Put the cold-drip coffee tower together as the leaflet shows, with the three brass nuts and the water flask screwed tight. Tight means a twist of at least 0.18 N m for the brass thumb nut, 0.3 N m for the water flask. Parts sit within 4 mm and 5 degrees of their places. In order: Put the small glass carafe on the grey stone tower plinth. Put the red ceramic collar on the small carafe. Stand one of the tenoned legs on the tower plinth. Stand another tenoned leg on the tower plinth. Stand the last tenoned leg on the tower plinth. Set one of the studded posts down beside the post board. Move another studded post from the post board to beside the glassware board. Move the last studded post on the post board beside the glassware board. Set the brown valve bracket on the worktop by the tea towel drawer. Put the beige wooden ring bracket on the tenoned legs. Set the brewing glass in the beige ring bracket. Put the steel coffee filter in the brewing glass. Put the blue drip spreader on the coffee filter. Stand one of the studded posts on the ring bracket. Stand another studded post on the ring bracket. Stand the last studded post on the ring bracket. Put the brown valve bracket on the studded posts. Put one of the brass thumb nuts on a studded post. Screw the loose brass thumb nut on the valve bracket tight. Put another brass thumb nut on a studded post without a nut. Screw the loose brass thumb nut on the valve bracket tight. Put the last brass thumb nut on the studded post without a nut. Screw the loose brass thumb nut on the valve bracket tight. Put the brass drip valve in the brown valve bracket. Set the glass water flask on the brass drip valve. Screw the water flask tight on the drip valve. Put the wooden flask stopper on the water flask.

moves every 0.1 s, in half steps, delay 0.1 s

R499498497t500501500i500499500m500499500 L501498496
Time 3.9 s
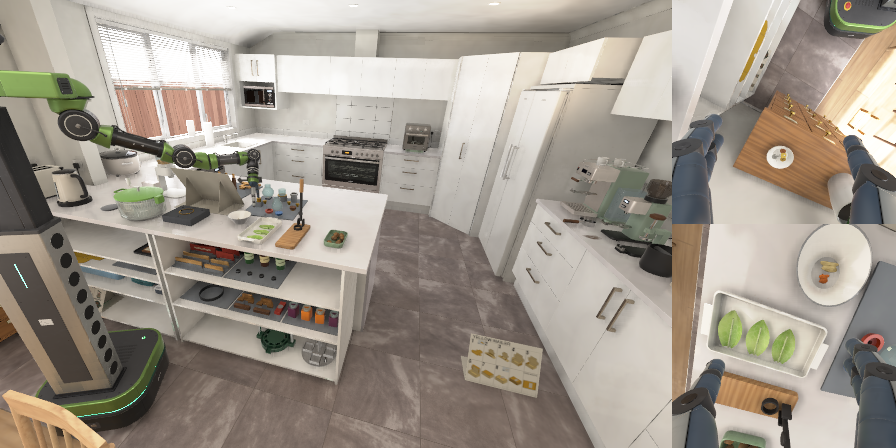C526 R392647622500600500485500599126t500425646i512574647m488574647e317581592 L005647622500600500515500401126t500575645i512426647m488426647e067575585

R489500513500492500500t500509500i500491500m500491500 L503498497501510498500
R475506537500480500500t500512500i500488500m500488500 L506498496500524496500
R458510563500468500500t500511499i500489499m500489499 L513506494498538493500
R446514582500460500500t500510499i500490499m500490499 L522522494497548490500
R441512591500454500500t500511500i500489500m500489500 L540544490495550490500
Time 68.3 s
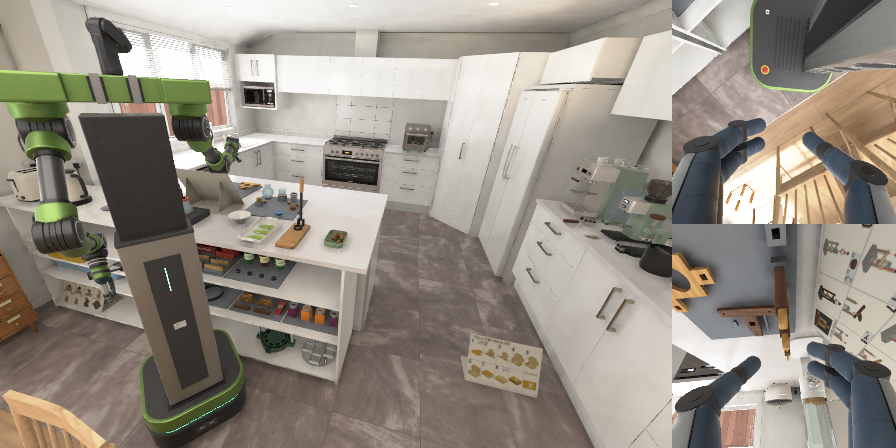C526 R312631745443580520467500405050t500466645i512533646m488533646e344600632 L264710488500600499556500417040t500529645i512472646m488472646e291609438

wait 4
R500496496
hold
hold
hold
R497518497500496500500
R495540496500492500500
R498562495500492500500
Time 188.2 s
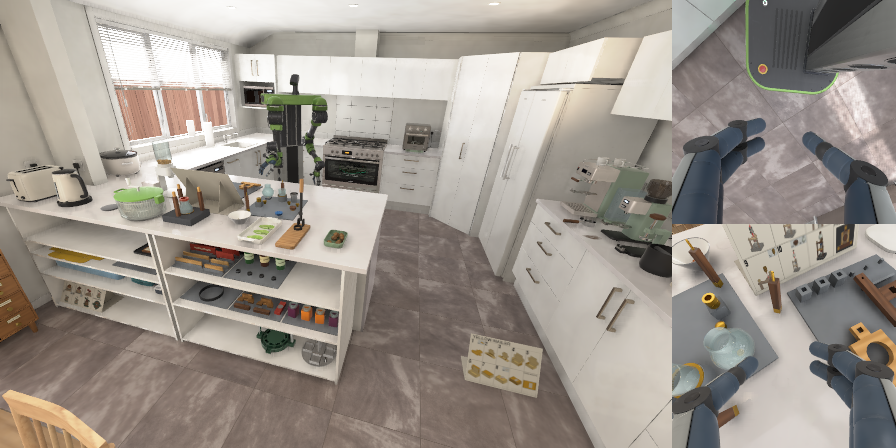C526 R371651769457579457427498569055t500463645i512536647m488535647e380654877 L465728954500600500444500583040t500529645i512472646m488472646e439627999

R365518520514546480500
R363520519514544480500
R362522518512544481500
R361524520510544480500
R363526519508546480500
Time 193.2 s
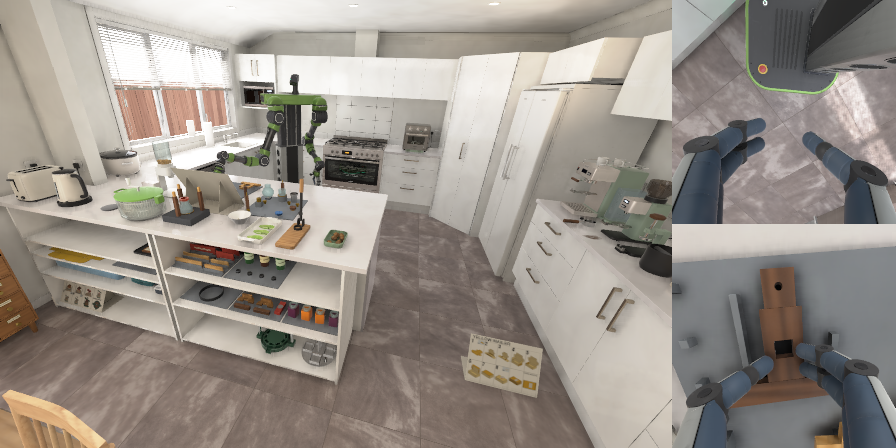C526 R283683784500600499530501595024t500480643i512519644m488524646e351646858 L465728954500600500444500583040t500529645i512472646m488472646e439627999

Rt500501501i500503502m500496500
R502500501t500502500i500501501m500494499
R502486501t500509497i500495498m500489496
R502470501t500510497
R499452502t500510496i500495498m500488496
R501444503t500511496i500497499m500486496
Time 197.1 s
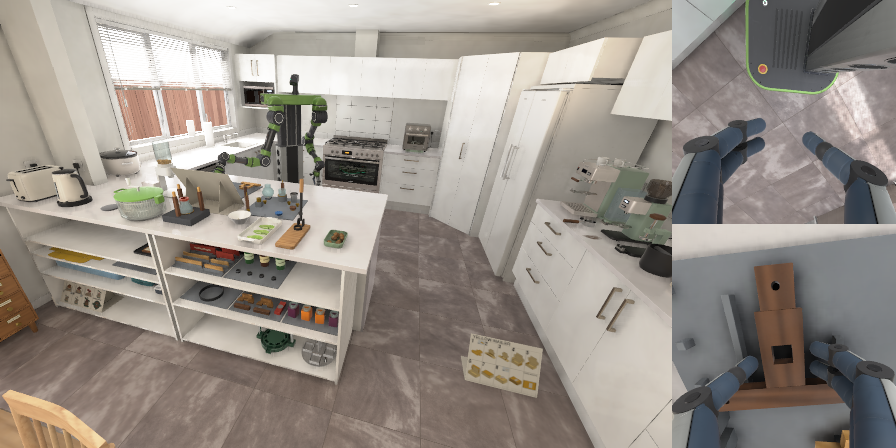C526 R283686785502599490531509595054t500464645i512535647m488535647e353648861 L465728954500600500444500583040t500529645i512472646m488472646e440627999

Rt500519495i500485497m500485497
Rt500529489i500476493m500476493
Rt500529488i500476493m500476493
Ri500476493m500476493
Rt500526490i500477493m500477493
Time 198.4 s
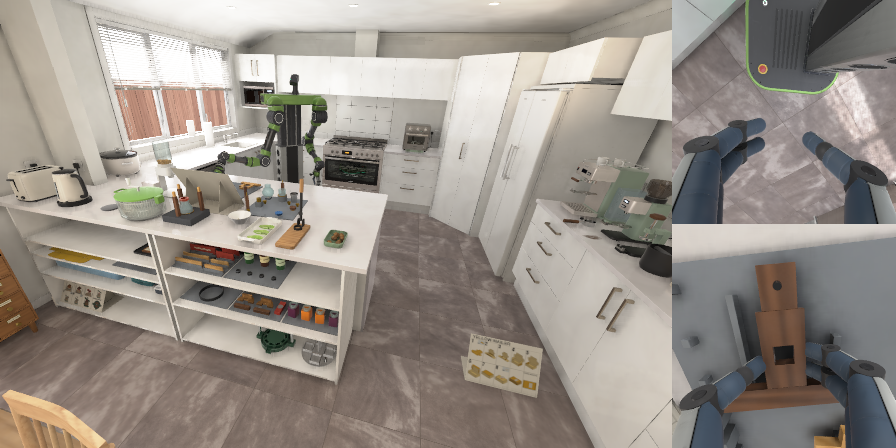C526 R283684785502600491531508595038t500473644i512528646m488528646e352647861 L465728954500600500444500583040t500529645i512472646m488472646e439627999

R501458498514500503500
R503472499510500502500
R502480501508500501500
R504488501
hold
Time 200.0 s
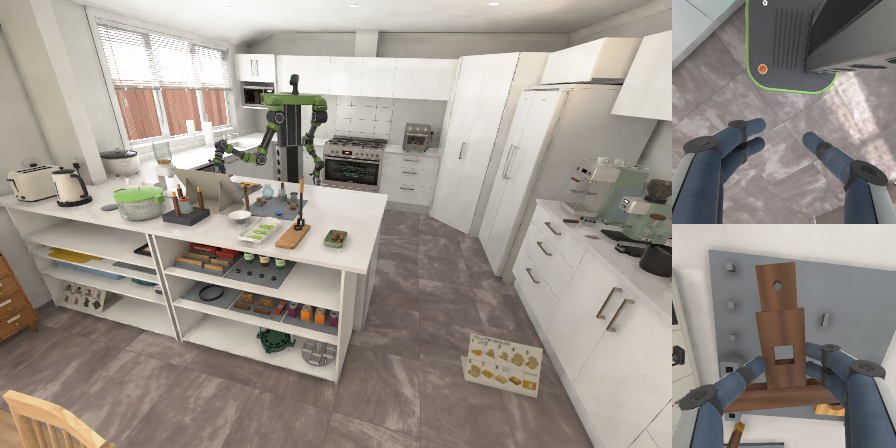C526 R288660778500600500511500599038t500473644i512528646m488528646e346642851 L465728954500600500444500583040t500529645i512472646m488472646e439627999

R538402442501458498500
R532412450500462500500
R528428462500470500500
R520452478500480500500
hold
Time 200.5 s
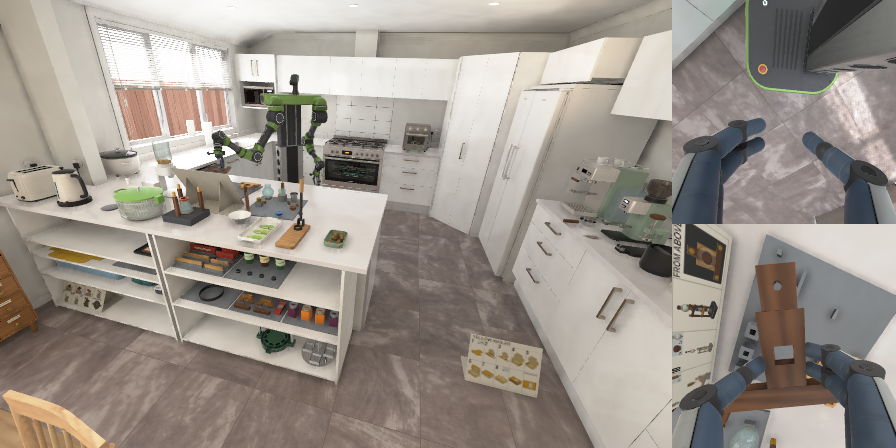C526 R294643767500600501485500599038t500473644i512528646m488528646e340634840 L465728954500600500444500583040t500529645i512472646m488472646e439627999

R505488498
hold
hold
hold
hold
B504504500
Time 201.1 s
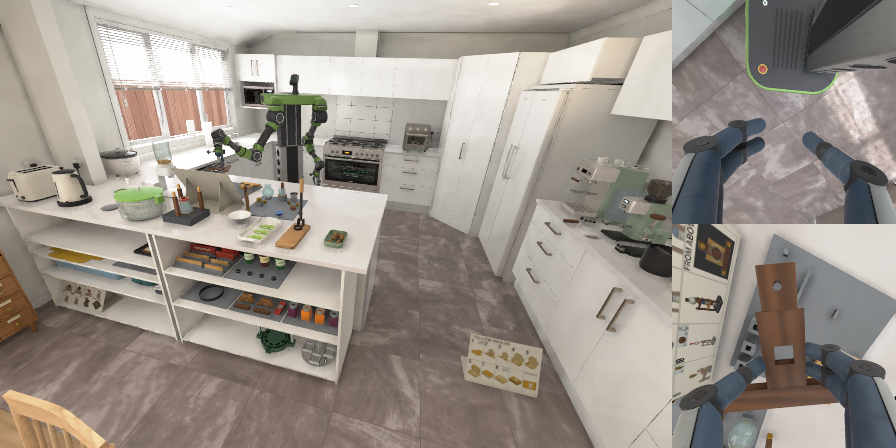C526 R295641766500600501482500598038t500473644i512528646m488528646e340632838 L465728954500600500444500583040t500529645i512472646m488472646e439627999

B511510500
B520517500
B528524500
Rt500527490m500475491 B536531500
B542536500
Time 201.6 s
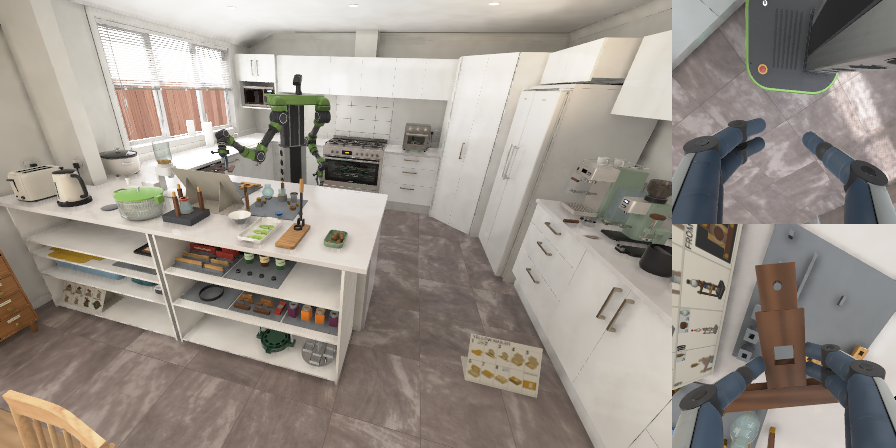C526 R306641764501600500482500598038t500473644i512528646m488528646e349632835 L476728951501600500444500583040t500529645i512472646m488472646e448627999

B546540500
B550544500
B552546500
B554547500
B553546500
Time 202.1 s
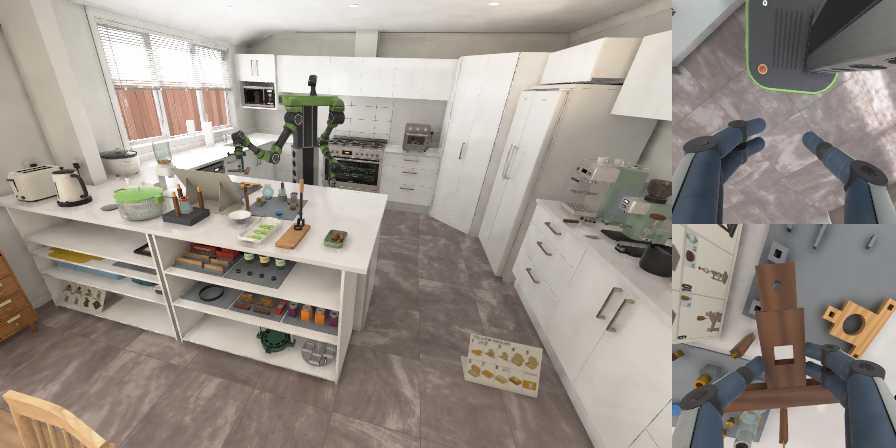C526 R338641755500600500482500598038t500473644i512528646m488528646e380632827 L508728942500600500444500583040t500529645i512472646m488472646e479627992

B552545500
B548541500
B543538500
B537533500
B531527500
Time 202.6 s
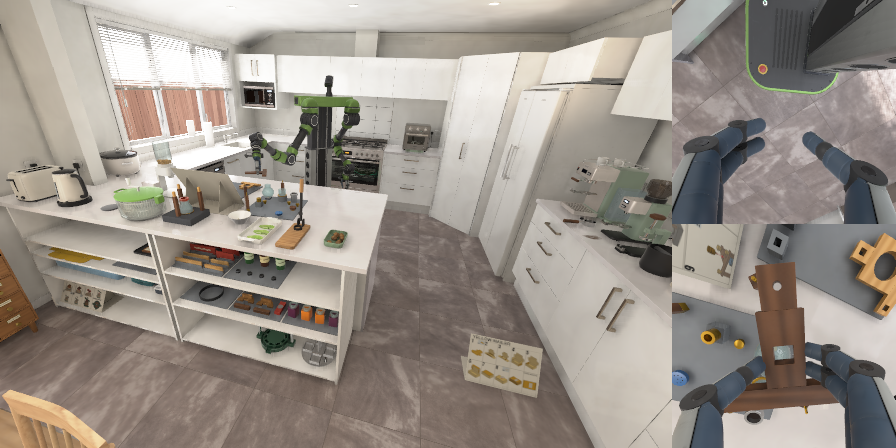C526 R371641746500600501482499598038t500473644i512528646m488528646e412632818 L541728933500600501444499583040t500529645i512472646m488472646e512627984

B524520500
B516513500
B507506500
hold
hold
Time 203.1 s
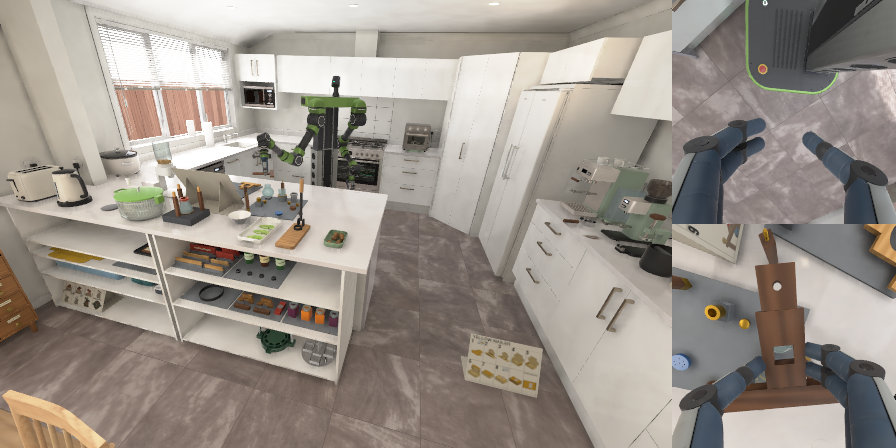C526 R382641743500600501482499598038t500473644i512528646m488528646e426632814 L552728930500600501444499583040t500529645i512472646m488472646e526627980

hold
hold
hold
hold
hold
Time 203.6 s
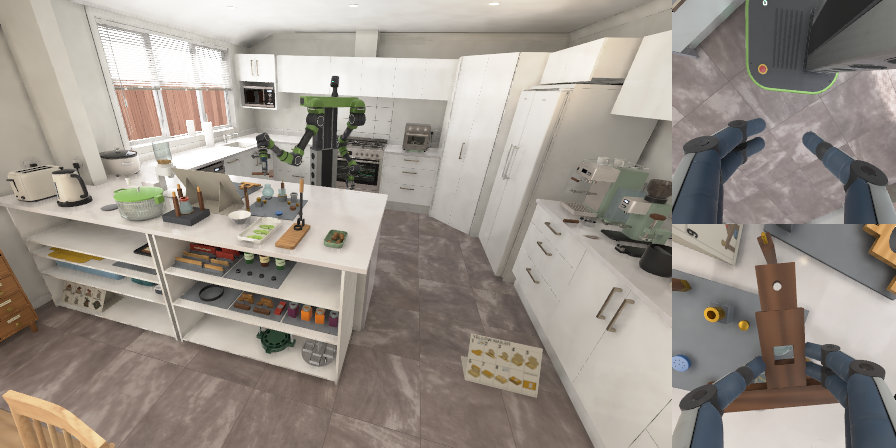C526 R381641743500600500482500598038t500473644i512528646m488528646e426632814 L552728930500600500444500583040t500529645i512472646m488472646e526627980

hold
hold
hold
hold
hold
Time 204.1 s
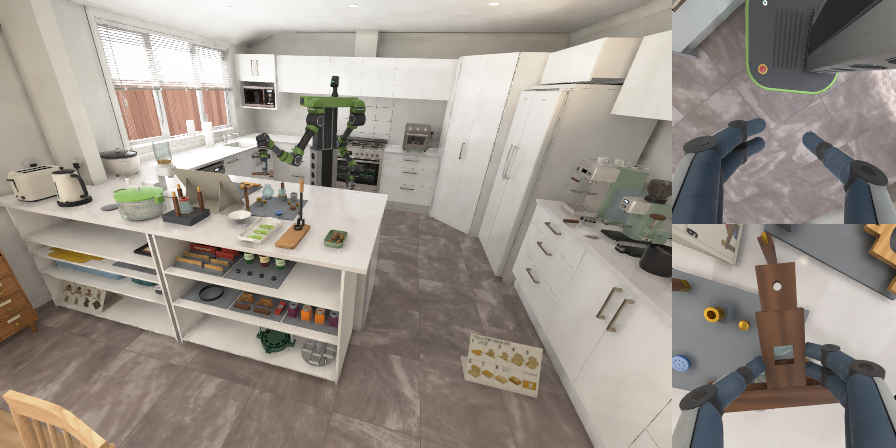C526 R381641743500600500482500598038t500473644i512528646m488528646e426632814 L551728930500600500444500583040t500529645i512472646m488472646e526627980

R528510483504502501500
R553520465506504500500
R585532443510504502500
R604536432512504503500
R614540423512500503500
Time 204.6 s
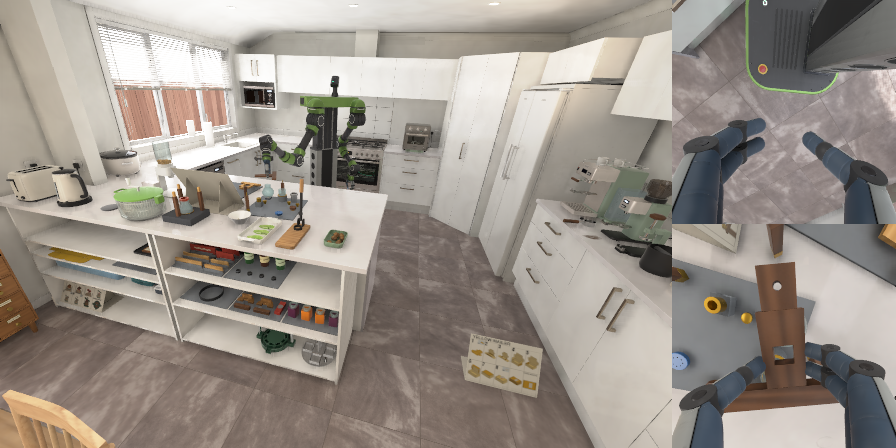C526 R389644737500600504484496599038t500473644i512528646m488528646e429632812 L551728930500600500444500583040t500529645i512472646m488472646e526627980

R617542421512496503500
R618544420512490503500
R618546418512484503500
R620546419512478503500
R622544419510472502500
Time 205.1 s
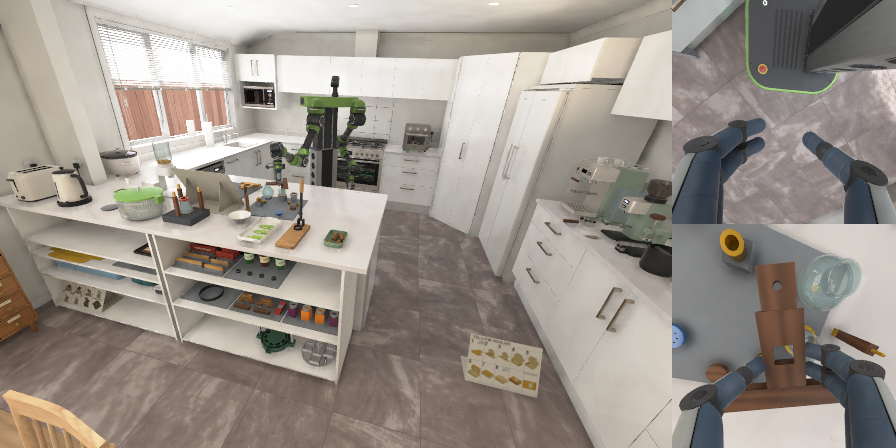C526 R411653722498599513479487597038t500473644i512528646m488528646e440631804 L552728930500600500444500583040t500529645i512472646m488472646e526627980

R622540426510462502500
R619536429508456501500
R608532439506450500500
R596530448504448500500
R583526460504448501500
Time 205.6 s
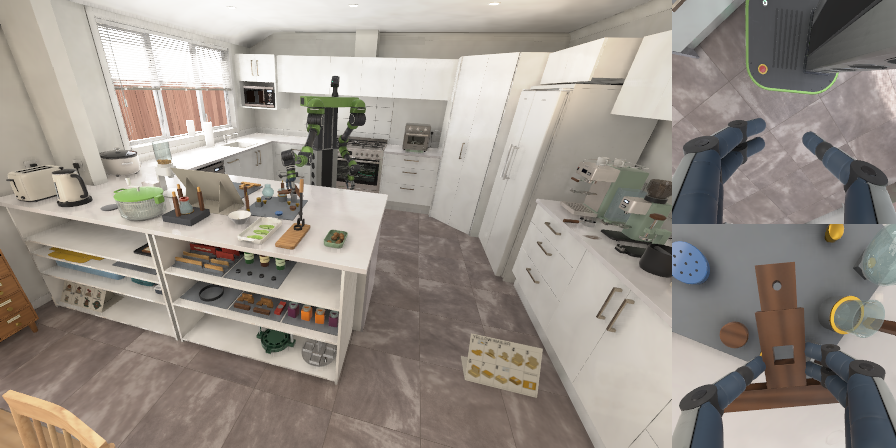C526 R433662707492598519455480587038t500473644i512528646m488528646e449625794 L552728930500600501444500583040t500529645i512472646m488472646e526627980

R575524469504448501500
R565522476502448501500
R559520480502446501500
R552518484502446501500t500526491i500475491m500475491
R549514485502446501500
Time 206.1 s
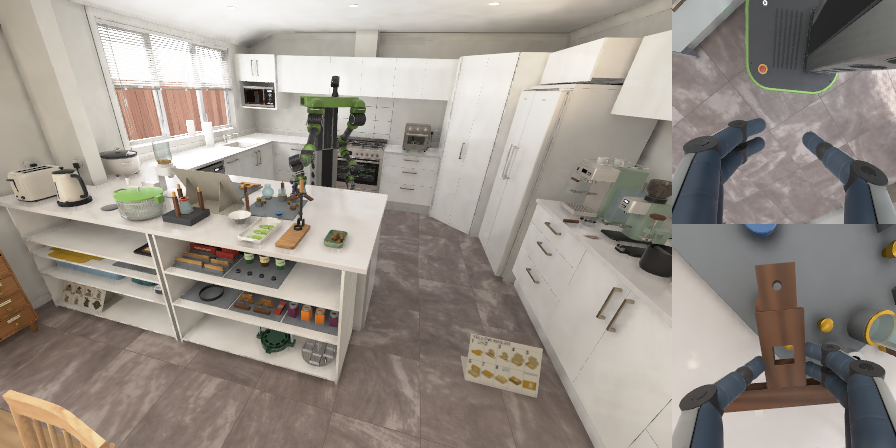C526 R447667700485597517427477565038t500473644i512528646m488528646e455619788 L552728930500600501444500583040t500529645i512472646m488472646e526627980

R544512487500446500500
R541510488500446500500
R536510491500448500500
R535510494502448501500
R534508496500448500500
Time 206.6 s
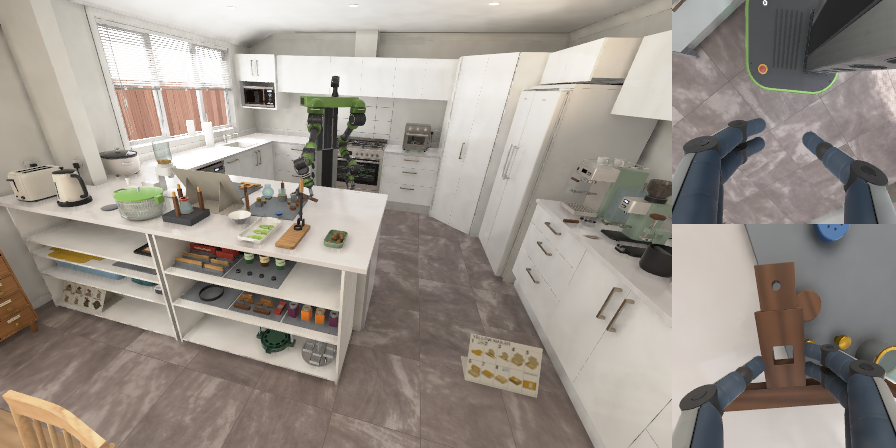C526 R454670697479597511409476535038t500472644i512527646m488527646e459614783 L552728930500600501444500583040t500529645i512472646m488472646e526627980

R531508497500446500500
R529508498500446500500
R527506498500446500500
R526506500502448501500
R523506501502448501500
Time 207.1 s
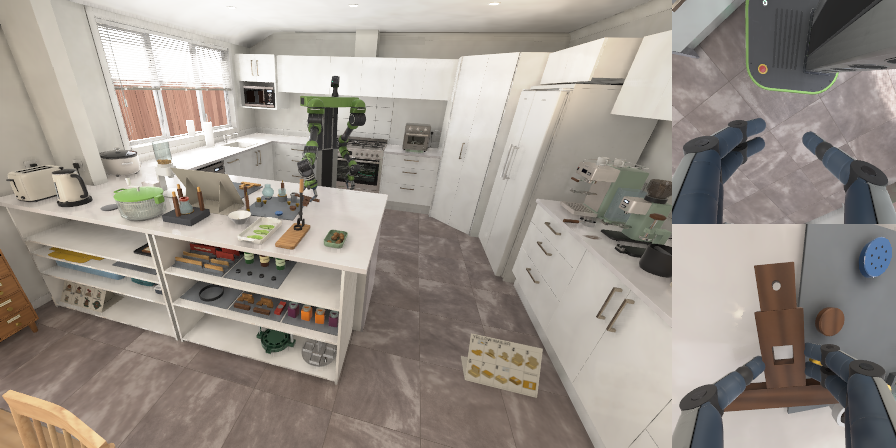C526 R460672696476597503403476500038t500472644i512527646m488527646e461610781 L552728930500600501444500583040t500529645i512472646m488472646e526627980

R521506502500448500500
R521504502500446500500
R520504504500446500500
R517502505500446500500
R516502504500448500500
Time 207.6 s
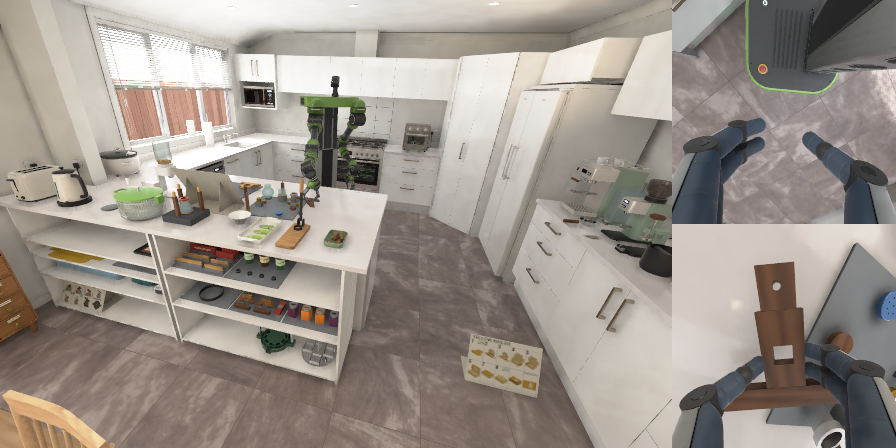C526 R464674695476597495409475466038t500472644i512527646m488527646e464607778 L552728930500600501444500583040t500529645i512472646m488472646e526627980

R516502504500448500500
R514502503502448501500
R514500503502446501500
R513500505502446501500
R513500505500446500500
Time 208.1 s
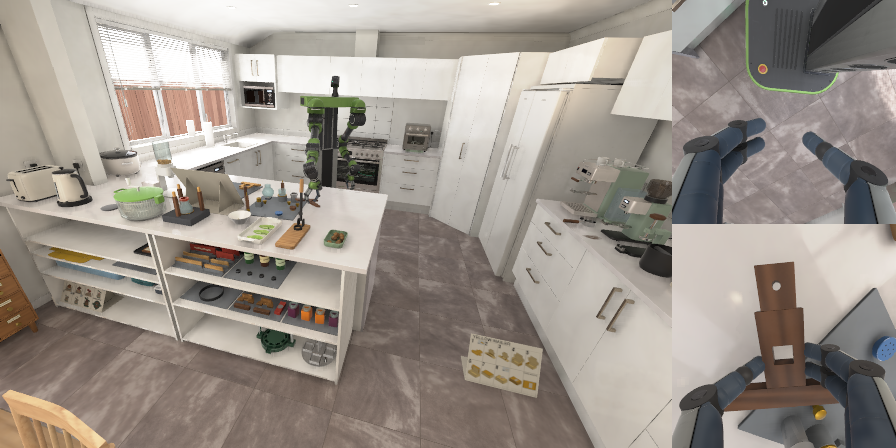C526 R467675695479597487427476436038t500472644i512527646m488527646e466604777 L552728930500600501444500583040t500529645i512472646m488472646e526627980

R513500505500446500500
R510502506500448500500
R511500504500448500500
R511502504500448500500
R511500504500446500500
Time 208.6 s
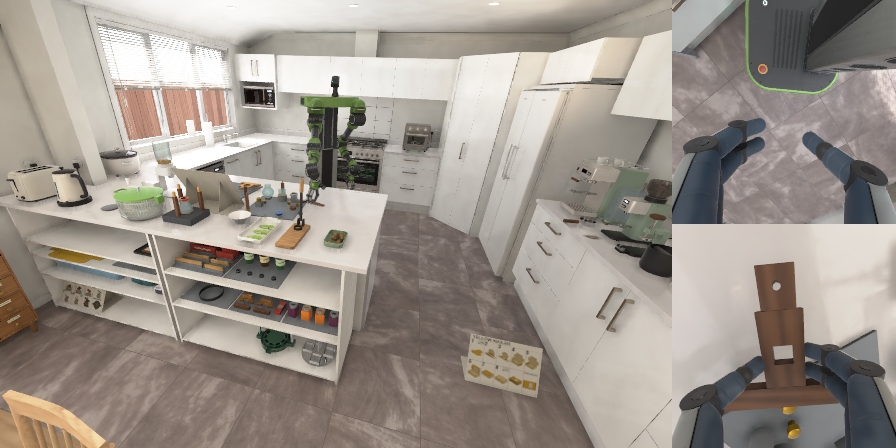C526 R469675695485597480454476414038t500472644i512527646m488527646e468604777 L552728930500600501444500583040t500529645i512472646m488472646e526627980

R509500506502446501500
R509500506502446501500
R507500505502448501500
R507500505502448501500
R505498504500448500500
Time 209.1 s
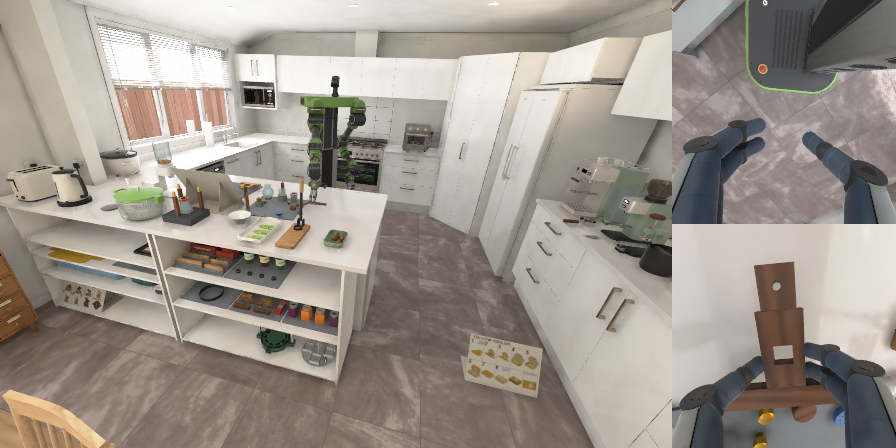C526 R471676695493597477488476404038t500472644i512527646m488527646e470603776 L552728930500600501444500583040t500529645i512472646m488472646e526627980

R507498503500446500500
R507498503500446500500
R507498503502446501500
R507498503502448501500
R506498502501448503500
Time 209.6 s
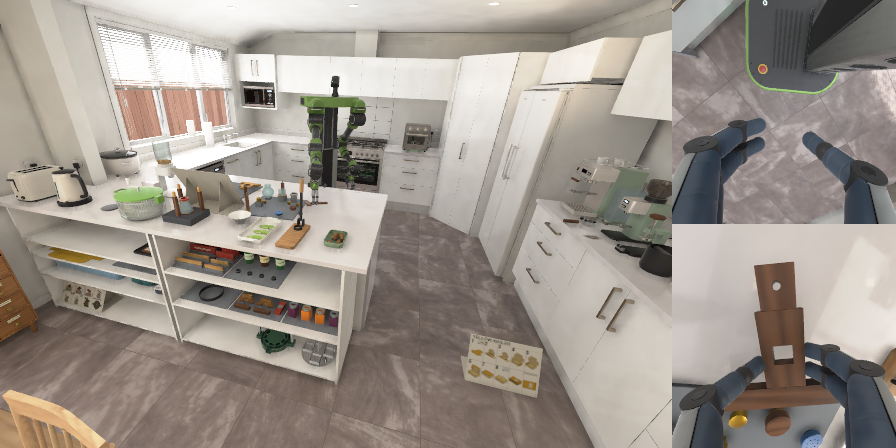C526 R472677695502597477523477405038t500472644i512527646m488527646e471604777 L552728930500600501444500583040t500529645i512472646m488472646e526627980

R506498502501448503500
R506498502501446503500
R506498502502446501500
R505498504502446501500
R503498503501450503500
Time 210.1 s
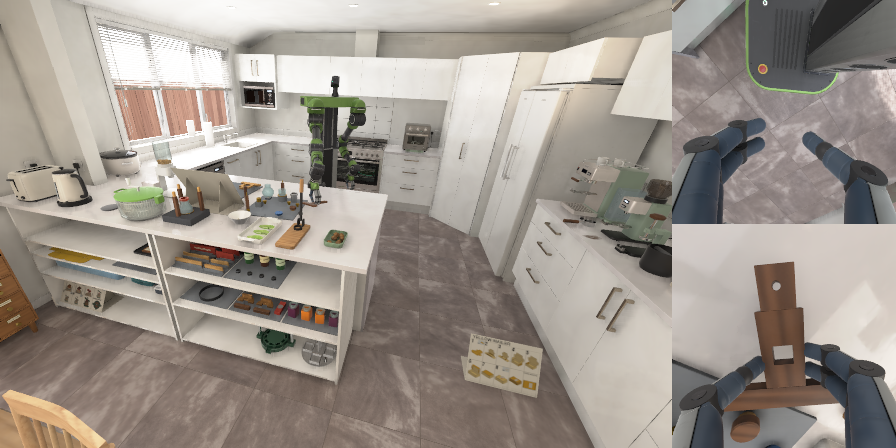C526 R474677695509598480555478419038t500472644i512527646m488527646e472605777 L552728930500600501444500583040t500529645i512472646m488472646e526627980

R503498503501464503500
hold
hold
hold
R501498503500498500500
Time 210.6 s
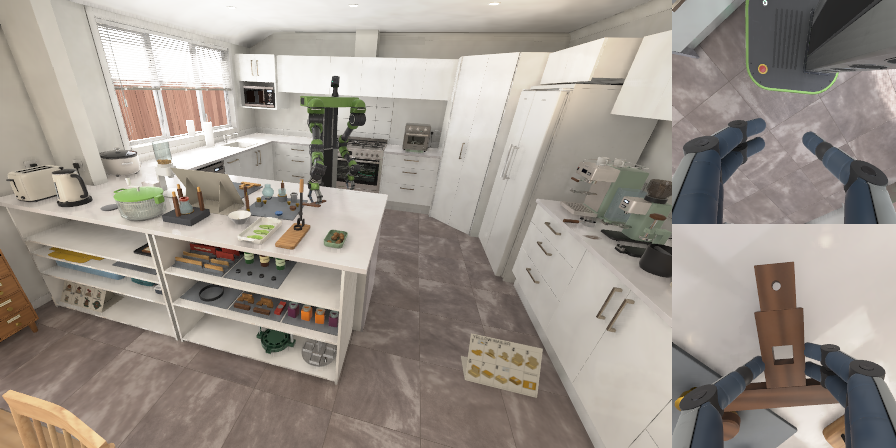C526 R474677695511598483570480431038t500472644i512527646m488527646e473606778 L552728930500600501444500583040t500529645i512472646m488472646e526627980

hold
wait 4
R499496504
hold
R498496506
hold
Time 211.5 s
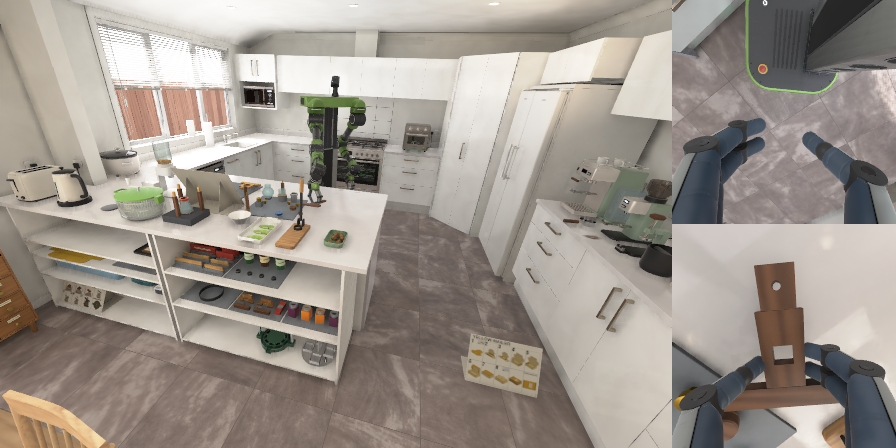C526 R474677695512598483570480432038t500472644i512527646m488527646e473606778 L552728930500600501444500583040t500529645i512472646m488472646e526627980

hold
hold
hold
R502498501500484500500
R504498500502468501500
R504500500501454503500
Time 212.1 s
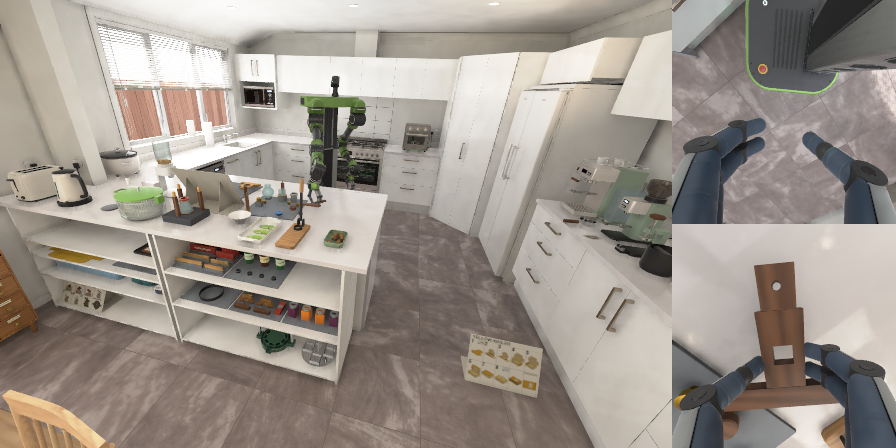C526 R474677695512598483572480434038t500472644i512527646m488527646e473607779 L552728930500600501444500583040t500529645i512472646m488472646e526627980

R506498500501450503500
R504500501500448504500
R504500500500446504500
R504502501502446505500
R504502500502446505500
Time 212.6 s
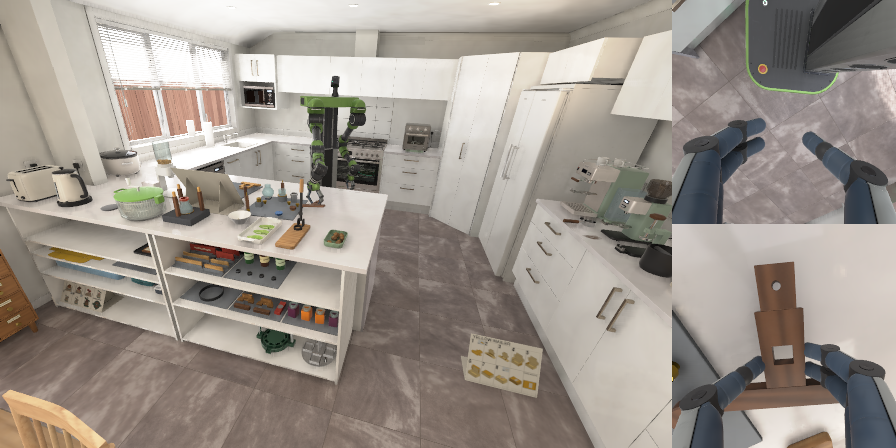C526 R475678695515598489591482462038t500472644i512527646m488527646e474609780 L552728930500600501444500583040t500529645i512472646m488472646e526627980

R504502500502448505500
R504504500502448507500
R504506500502448507500
R504508500499448508500
R504510501499448508500
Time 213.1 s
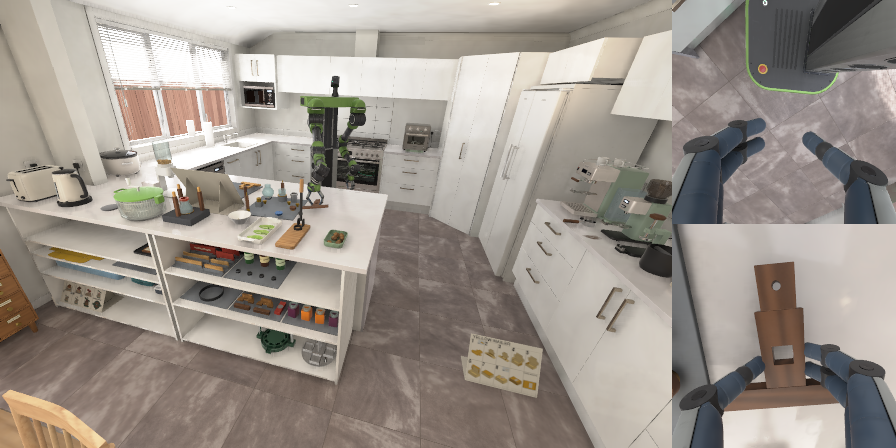C526 R476679695514599497599486496038t500472644i512527646m488527646e476611781 L552728930500600501444500583040t500529645i512472646m488472646e526627980

R504512501499448508500
R504514501498448510500
R504516501497448512500
R504516501497452512500
R504514501497458512500
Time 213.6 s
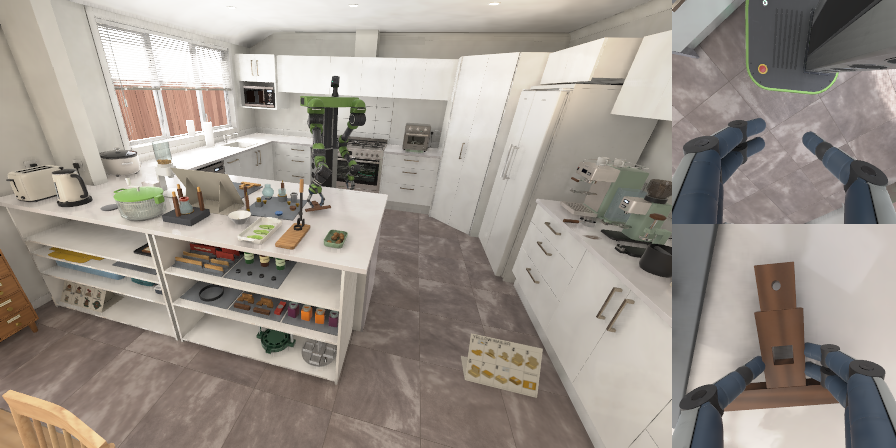C526 R476682694508600500595492531038t500472644i512527646m488527646e477616785 L552728930500600501444500583040t500529645i512472646m488472646e526627980

R502510501496468509500
R501506503498478506500
R499504502
R499500502499494502500
hold
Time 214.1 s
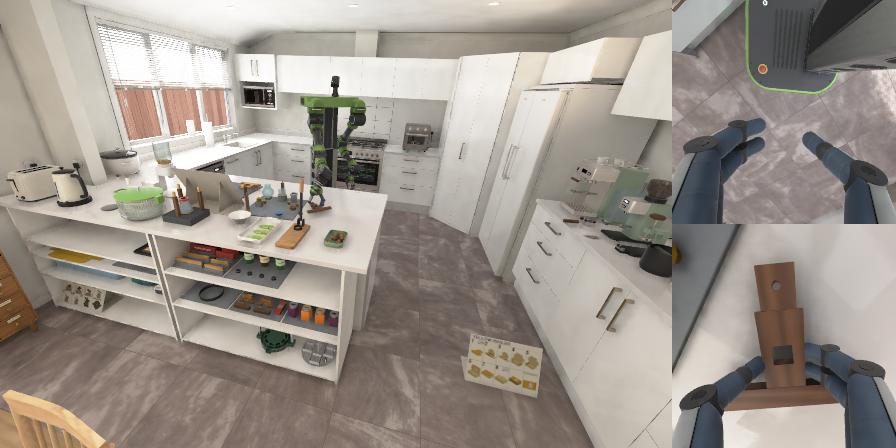C526 R476684694503600500588497548038t500472644i512527646m488527646e477620788 L552728930500600501444500583040t500529645i512472646m488472646e526627980

hold
hold
R499512502497498501500
R501524503
R500532504
R500528504499500502500t500521494i500482495m500481494
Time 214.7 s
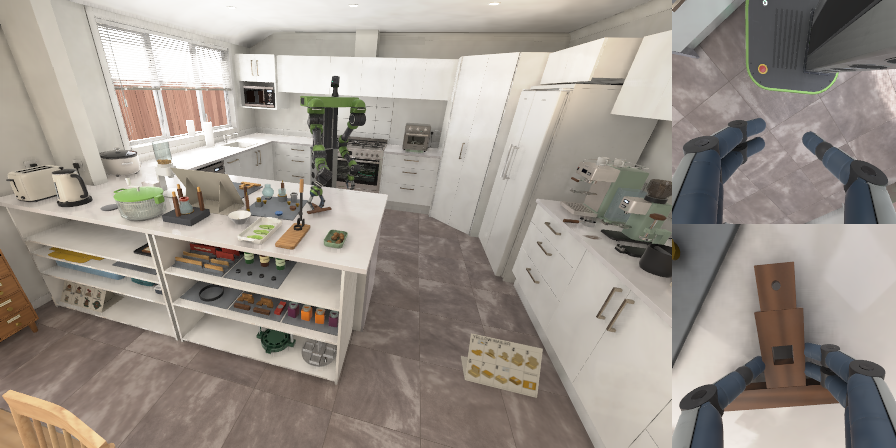C526 R476686694502600500587498549038t500472644i512527646m488527646e477620788 L552728930500600501444500583040t500529645i512472646m488472646e526627980

R500518504t500507499i500494499m500493499
Rt500499500i500501500m500501500
Rt500498500i500502500m500502500
Rt500497500i500503500m500503500
Rt500496500i500504500m500504500
